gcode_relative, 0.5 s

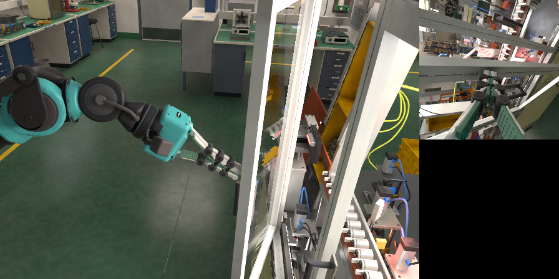R 323 -581 1464, 6 -86 -50, -4 50 -87, 0. Camera -202 -581 1812, 87 7 -48, 10 -99 4

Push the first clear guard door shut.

G91 G1 X-15.8 Y-66.5 Z-1.2
